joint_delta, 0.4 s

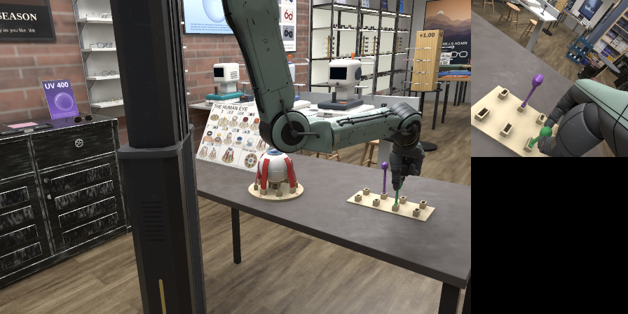R joints -18 8 87 23 -65 -35, 551 251 900, -4 4 -100, 65 76 0, 5, tips 19 38 148, 21 73 150, 8 52 85, -13 48 75. Torso joints 817. Base. Camera 89 -781 1314, -4 96 -29, 100 3 -4

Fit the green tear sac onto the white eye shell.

R500502546492456520495t501515495i502486495m500500495r500501496 B500500500
